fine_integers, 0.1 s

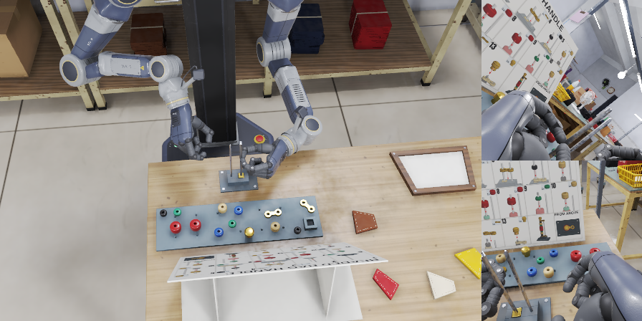R 405 -31 106, 24 60 -77, 93 -37 0, 17, tips 17 24 106, 17 70 108, 6 43 75, -10 40 66, -21 39 60. L 445 45 107, -1 -100 6, -99 0 -12, 0, tips 18 -36 107, 19 -52 108, 6 -44 63, -10 -43 56, -22 -41 51. Base. Camera 1102 -10 1101, -55 5 -83, 9 100 0
40539,-3077,10641,-21851,-14794,-7977,1737,1652,2411,10594,1687,6956,10794,605,4341,7451,-1014,4043,6634,-2144,3884,5965,44476,4490,10661,11006,-12573,13193,0,1789,-3644,10669,1949,-5178,10821,646,-4449,6309,-1001,-4307,5593,-2181,-4130,5108,0,0,0

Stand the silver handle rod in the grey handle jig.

40535,-3089,10635,-21857,-14798,-7968,1756,1652,2391,10602,1698,7029,10748,604,4347,7482,-1019,4048,6650,-2142,3880,5900,44503,4392,10510,11005,-12593,13188,28,1800,-3394,10669,1911,-5434,10829,644,-4457,6310,-1013,-4335,5573,-2116,-4051,5177,4,5,1
